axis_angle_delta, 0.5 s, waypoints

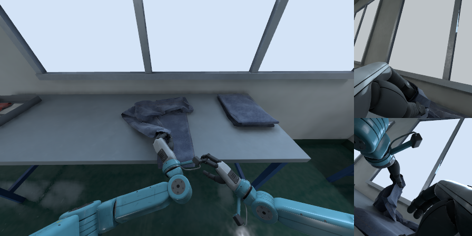R 419 -114 52, 52 65 -55, 49 30 82, 41, tips 15 19 124, 21 75 126, 4 75 126. L 517 41 142, 93 -14 -34, -30 -82 -49, 0, tips 17 -39 125, 21 -52 126, 6 -48 126. Base. Head 0 40. Camera 167 0 537, 77 0 -64, 0 -100 0

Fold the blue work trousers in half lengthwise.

right position: 0.0 0.0 0.0; gripper: 4.1; thumb: 0.0 0.0 0.0; index: 0.0 -0.1 0.0; middle: 0.0 0.0 0.0
left position: -0.8 -1.2 -1.2; rotation: 0.93 -0.01 -0.36 19.9; thumb: 0.2 -3.2 -1.5; index: -0.3 2.2 -1.1; middle: -0.1 1.1 -0.7
